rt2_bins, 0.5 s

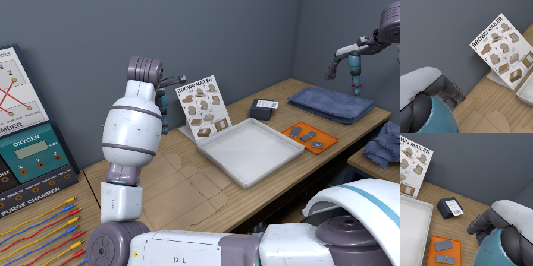R 642 -206 385, 0 1 -100, 100 0 0, 119, tips 21 -14 152, 30 130 154, 6 130 155. L 722 446 333, 0 0 -100, -100 0 0, 119, tips 22 14 152, 30 -130 154, 6 -130 154. Base. Camera -77 457 808, 81 -14 -57, -23 -97 -9

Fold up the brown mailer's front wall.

0 128 128 128 127 128 128 0 128 128 128 128 128 128 128 128 128 128 128 128 128 128 128 0 128 128 128 128 128 128 128 128 128 131 160 139
